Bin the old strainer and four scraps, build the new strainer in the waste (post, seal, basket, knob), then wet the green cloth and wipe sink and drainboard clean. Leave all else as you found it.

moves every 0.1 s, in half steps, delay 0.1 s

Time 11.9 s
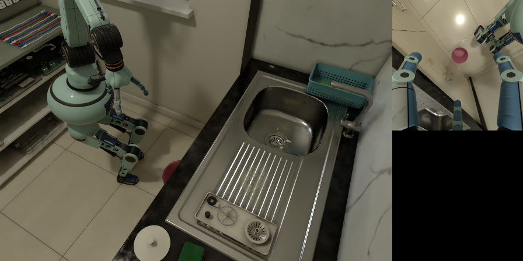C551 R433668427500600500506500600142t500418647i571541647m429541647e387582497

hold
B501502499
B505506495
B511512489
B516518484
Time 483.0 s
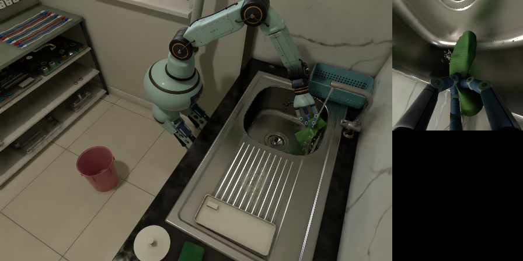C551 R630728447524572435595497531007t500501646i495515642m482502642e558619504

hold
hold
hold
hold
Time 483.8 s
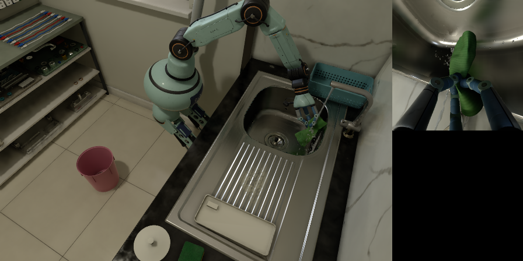C551 R630728447524572435595497531007t500501646i495515642m482502642e558619504

R508496502
R517494504
R519494505
R518494503
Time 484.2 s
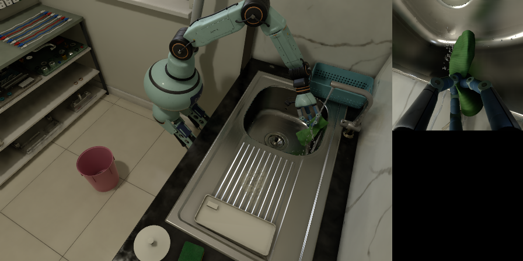C551 R632727447524572435595497531007t500501646i495515642m482502642e558619504

hold
R504498500
hold
hold
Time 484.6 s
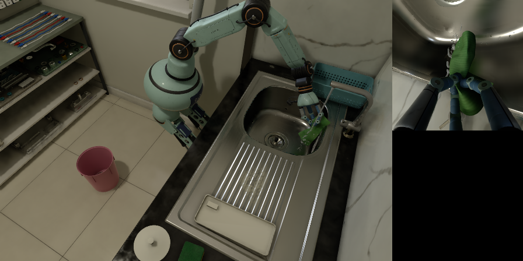C551 R634726448524572435595497531007t500501646i495515642m482502642e559620504

hold
hold
hold
hold
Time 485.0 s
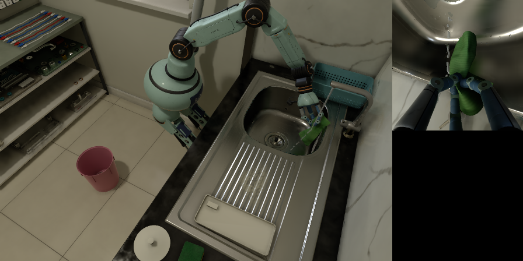C551 R634726448524572435595497531007t500501646i495515642m482502642e559620504

hold
hold
hold
hold
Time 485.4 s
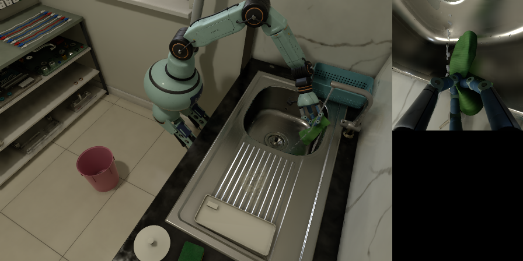C551 R634726448524572435595497531007t500501646i495515642m482502642e559620504

hold
hold
hold
hold
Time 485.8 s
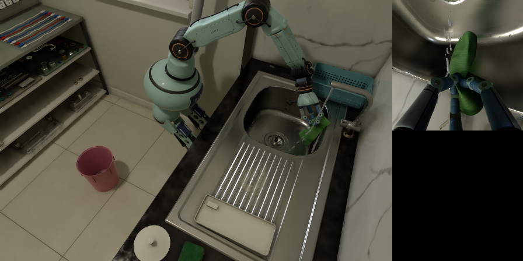C551 R634726448524572435595497531008t500501646i495515642m482502642e559620504

hold
hold
hold
hold
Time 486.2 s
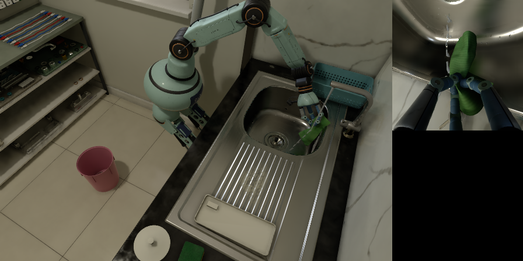C551 R634726448524572435595497531008t500501646i495515642m482502642e559620504

hold
hold
hold
hold
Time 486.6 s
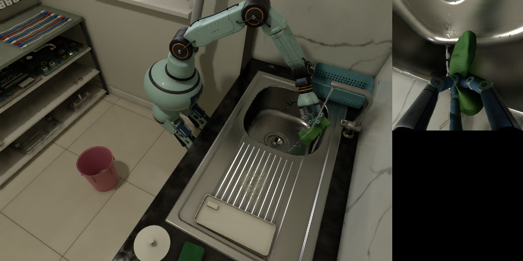C551 R634726448524572435595497531008t500501646i495515642m482502642e559620504

hold
hold
hold
hold
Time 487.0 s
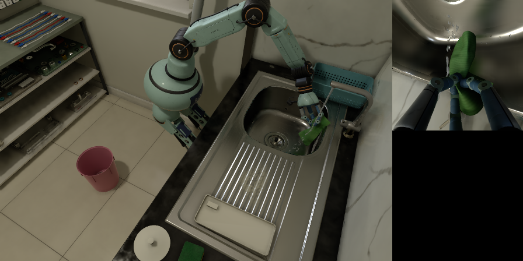C551 R634726448524572435595497531008t500501646i495515642m482502642e559620504

hold
hold
hold
hold
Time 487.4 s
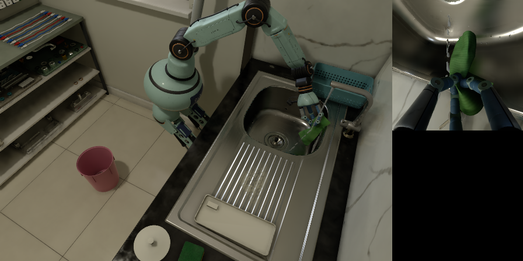C551 R634726448524572435595497531008t500501646i495515642m482502642e559620504

hold
hold
hold
hold
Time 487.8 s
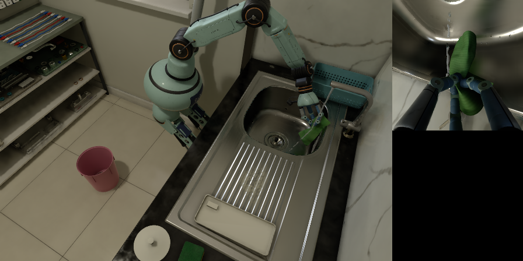C551 R634726448524572435595497531008t500501646i495515642m482502642e559620504

hold
hold
hold
hold
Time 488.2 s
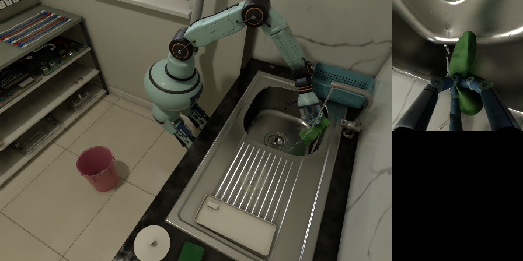C551 R634726448524572435595497531008t500501646i495515642m482502642e559620504

hold
hold
R492496502508498502500
R484490505517494504500
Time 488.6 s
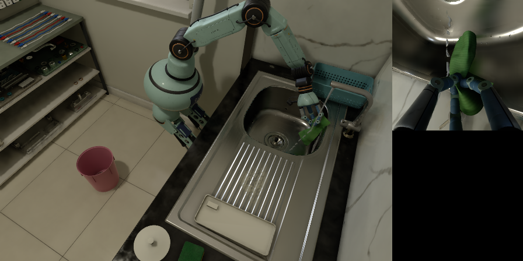C551 R634726448524572435595497531008t500501646i495515642m482502642e559620504

R475486506523492507500
R472484508529492508500
R472482508531490509500
R471482506531490509500
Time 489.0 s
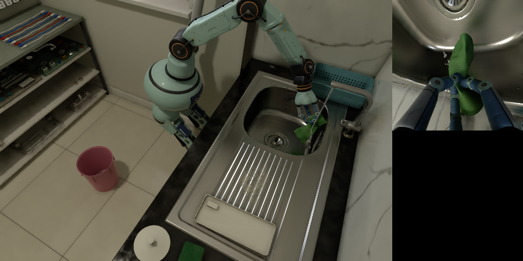C551 R628724450523584451593496536007t500501646i495515642m482502642e553614502

R472482501531490509500
R474476492532488506500
R470460474530488496500
R464446456528490485500
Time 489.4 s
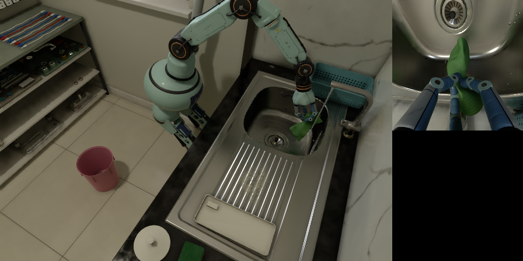C551 R622719450522594473590491543007t500501646i495515642m483502641e547609498

R464436445528490481500
R472436440526490482500
R487444440526490482500
R502452445527490479500
